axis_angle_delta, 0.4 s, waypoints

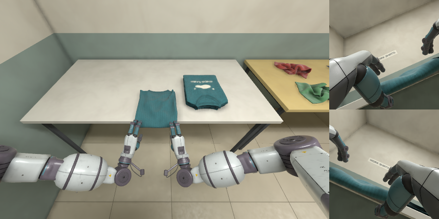R 584 -45 803, 93 20 -32, 33 0 94, 80, tips 22 8 153, 30 109 155, 6 109 154. L 587 150 808, 92 -21 -32, -32 0 -95, 81, tips 21 -8 153, 30 -110 155, 6 -110 155. Base. Head 0 49. Camera 190 0 1447, 66 0 -75, 0 -100 0

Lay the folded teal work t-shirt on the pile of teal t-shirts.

right position: 4.1 0.0 -0.8; rotation: -0.09 -1.00 0.01 2.9; gripper: 7.5; thumb: 0.0 0.5 0.0; index: 0.0 -0.4 0.0; middle: 0.0 -0.3 0.0
left position: 4.1 0.0 -0.8; rotation: -0.02 -1.00 -0.06 3.0; gripper: 7.6; thumb: 0.0 -0.2 0.0; index: 0.0 0.3 0.0; middle: 0.0 0.4 0.0
base: 0.0 0.0 0.0
head: -0.1 0.0
